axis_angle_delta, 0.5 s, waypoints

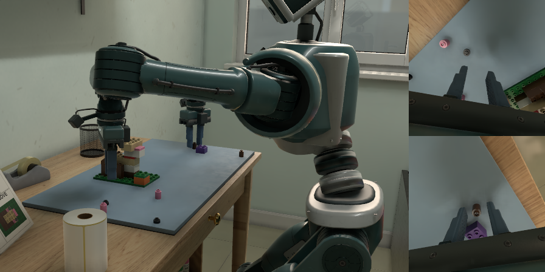R 434 -362 32, 0 0 -100, -42 -91 0, 36. L 444 191 86, 1 1 -100, 62 -79 0, 34. Base. Camera -134 1160 449, 32 -92 -23, -94 -34 4

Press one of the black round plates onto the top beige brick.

right position: 0.0 0.0 0.0
left position: -0.7 2.9 -4.5; rotation: 0.00 0.02 1.00 7.1
base: 0.0 0.0 0.0
